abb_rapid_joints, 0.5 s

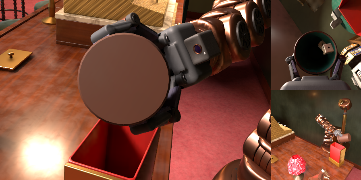R joints -36 -5 25 35 -20 -9 -80, 394 397 326, 47 88 5, -54 33 -77, 82. Torso joints 580. Camera 355 679 470, 8 -88 -47, -98 -15 11
MoveAbsJ [-36.1,-4.7,24.7,35.2,-20.0,-8.6,-80.1], vmax, fine, tool0;
g_MoveTo 82.4;
Set_torso [580.4];

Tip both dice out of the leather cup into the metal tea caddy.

MoveAbsJ [-33.7,-4.3,27.8,35.9,-23.3,-9.8,-80.9], vmax, fine, tool0;
g_MoveTo 65.0;
